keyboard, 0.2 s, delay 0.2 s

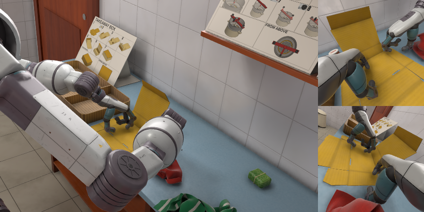R 48 882 1178, -2 100 9, -23 -9 97, 28, tips 24 25 133, 25 92 135, 9 54 93. L -97 880 1281, 16 95 -28, -88 0 -48, 28, tips 24 -25 133, 25 -91 135, 9 -54 93. Base. Camera 893, 4 50 86, 100 -8 0

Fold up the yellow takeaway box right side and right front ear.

R> f4 L> f6 x1
